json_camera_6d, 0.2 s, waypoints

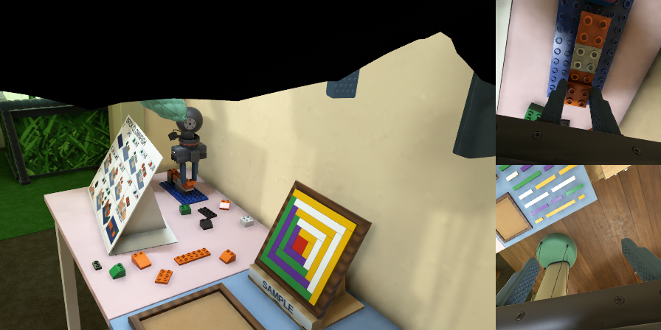R 90 -38 253, -7 92 38, 35 37 -86, 110. L -203 47 1451, -6 92 38, 81 -17 56, 31. Base. Camera 672, 6 -92 -38
{"right": {"position": [0.090, -0.038, 0.253], "rotation": [0.933, -0.076, 0.352, 0.354, 0.375, -0.857], "gripper": 0.110}, "left": {"position": [-0.203, 0.047, 1.451], "rotation": [-0.577, -0.341, 0.742, 0.814, -0.170, 0.555], "gripper": 0.031}, "base": [0.000, 0.000, 0.000]}

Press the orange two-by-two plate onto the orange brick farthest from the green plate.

{"right": {"position": [0.090, -0.038, 0.253], "rotation": [0.933, -0.077, 0.352, 0.354, 0.375, -0.857], "gripper": 0.110}, "left": {"position": [-0.204, 0.052, 1.454], "rotation": [-0.581, -0.345, 0.738, 0.811, -0.170, 0.560], "gripper": 0.021}, "base": [0.000, 0.000, 0.000]}
